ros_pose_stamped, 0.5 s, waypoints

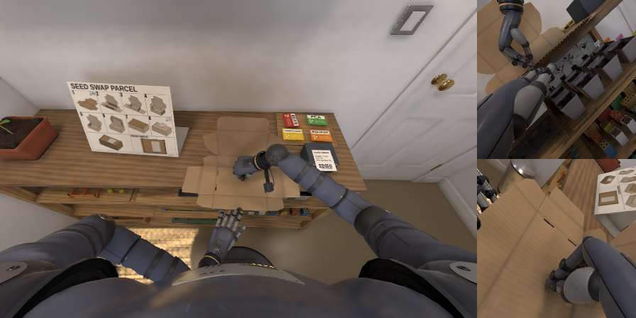R 450 -18 837, 12 0 -99, 12 99 1, 0, tips 11 46 123, 21 45 124, 4 52 125, -13 51 122, -28 53 110. L 251 27 754, 44 -18 -88, -81 34 -47, 30, tips 55 -104 74, 27 -144 97, 4 -154 102, -17 -145 98, -40 -123 85. Base. Head 0 56. Camera 119 0 1466, 56 0 -83, 0 -100 0
right_pose: {position: {x: 0.4498, y: -0.0175, z: 0.8365}, orientation: {x: 0.058, y: 0.997, z: 0.002, w: 0.058}}
right_gripper: {position: 0.0000}
right_thumb: {thumb_x: 0.0114, thumb_y: 0.0459, thumb_z: 0.1232}
right_index: {index_x: 0.0206, index_y: 0.0454, index_z: 0.1238}
right_middle: {middle_x: 0.0042, middle_y: 0.0516, middle_z: 0.1254}
right_ring: {ring_x: -0.0127, ring_y: 0.0508, ring_z: 0.1220}
right_little: {little_x: -0.0280, little_y: 0.0530, little_z: 0.1097}
left_pose: {position: {x: 0.2512, y: 0.0266, z: 0.7545}, orientation: {x: -0.538, y: 0.807, z: -0.201, w: 0.136}}
left_gripper: {position: 0.0296}
left_thumb: {thumb_x: 0.0554, thumb_y: -0.1042, thumb_z: 0.0741}
left_index: {index_x: 0.0268, index_y: -0.1438, index_z: 0.0967}
left_middle: {middle_x: 0.0045, middle_y: -0.1537, middle_z: 0.1017}
left_ring: {ring_x: -0.0172, ring_y: -0.1446, ring_z: 0.0976}
left_little: {little_x: -0.0397, little_y: -0.1232, little_z: 0.0849}
base: {forward: 0.0000, left: 0.0000, turn_left: 0.000}
head: {pan: 0.001, tilt: 0.976}

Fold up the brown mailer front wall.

right_pose: {position: {x: 0.4486, y: -0.0197, z: 0.8250}, orientation: {x: 0.057, y: 0.997, z: -0.004, w: 0.051}}
right_thumb: {thumb_x: 0.0164, thumb_y: 0.0588, thumb_z: 0.1182}
right_index: {index_x: 0.0200, index_y: 0.0420, index_z: 0.1221}
right_middle: {middle_x: 0.0048, middle_y: 0.0459, middle_z: 0.1235}
right_ring: {ring_x: -0.0127, ring_y: 0.0507, ring_z: 0.1220}
right_little: {little_x: -0.0275, little_y: 0.0535, little_z: 0.1097}
left_pose: {position: {x: 0.2552, y: 0.0262, z: 0.7719}, orientation: {x: -0.539, y: 0.807, z: -0.201, w: 0.135}}
left_gripper: {position: 0.0288}
left_thumb: {thumb_x: 0.0554, thumb_y: -0.1043, thumb_z: 0.0741}
left_index: {index_x: 0.0267, index_y: -0.1437, index_z: 0.0969}
left_middle: {middle_x: 0.0046, middle_y: -0.1538, middle_z: 0.1015}
left_ring: {ring_x: -0.0172, ring_y: -0.1445, ring_z: 0.0976}
left_little: {little_x: -0.0398, little_y: -0.1231, little_z: 0.0845}
head: {pan: 0.013, tilt: 0.973}
